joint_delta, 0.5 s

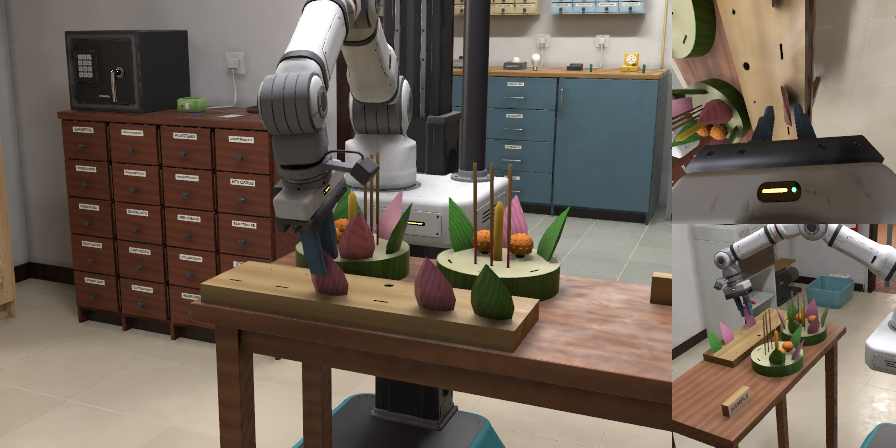R joints -15 55 62 5 83 -77, 656 175 84, -34 0 -94, 94 0 -34, 28. Torso joints 455. Base. Camera 1622 672 388, -87 -43 -23, -44 90 -1

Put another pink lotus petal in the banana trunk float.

R499502534501463498500
